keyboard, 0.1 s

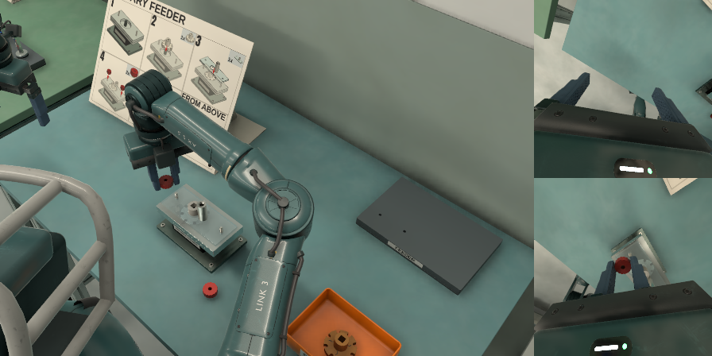R -191 753 682, -1 100 0, 91 1 42, 27. L -493 695 813, 0 100 0, 94 0 -35, 110. Base. Camera 874, 0 74 67, 100 0 0

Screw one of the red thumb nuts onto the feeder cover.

R> d2 f3 w1 x10
